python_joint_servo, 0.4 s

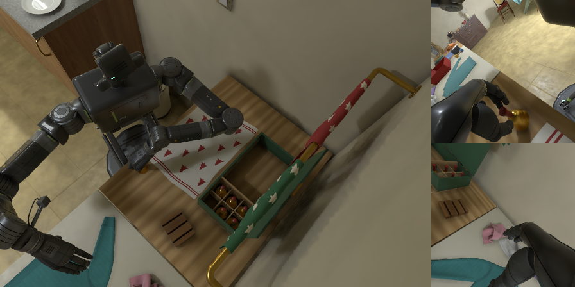R joints 102 65 -54 87 95 -92 -8, 520 -381 1062, 0 0 -100, 85 52 0, 96, tips 15 -12 123, 21 106 124, 4 106 125, -13 107 122, -28 104 102. L joints 86 24 -84 132 72 -60 14, 269 -67 834, 0 -3 -100, 7 100 -3, 29, tips 15 -25 124, 24 -69 125, 6 -68 125, -10 -40 66, -21 -39 60. Torso joints 183. Base. Camera 784 -97 2052, -32 28 -91, 54 84 7
right.servo_j([1.779, 1.140, -0.946, 1.513, 1.653, -1.597, -0.138])
right.gripper.move(0.096)
right.move_thumb(0.015, -0.012, 0.123)
right.move_index(0.021, 0.106, 0.124)
right.move_middle(0.004, 0.106, 0.125)
right.move_ring(-0.013, 0.107, 0.122)
right.move_little(-0.028, 0.104, 0.102)
left.servo_j([1.501, 0.416, -1.468, 2.297, 1.260, -1.053, 0.248])
left.gripper.move(0.029)
left.move_thumb(0.015, -0.025, 0.124)
left.move_index(0.024, -0.069, 0.125)
left.move_middle(0.006, -0.068, 0.125)
left.move_ring(-0.010, -0.040, 0.066)
left.move_little(-0.021, -0.039, 0.060)
torso.move(0.183)
base.move(0.000, 0.000, 0.000)

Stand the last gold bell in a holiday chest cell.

left.servo_j([1.502, 0.408, -1.469, 2.294, 1.256, -1.055, 0.254])
left.gripper.move(0.017)
left.move_thumb(0.015, -0.031, 0.124)
left.move_index(0.023, -0.062, 0.125)
left.move_middle(0.006, -0.061, 0.125)
left.move_ring(-0.011, -0.040, 0.066)
left.move_little(-0.020, -0.039, 0.060)
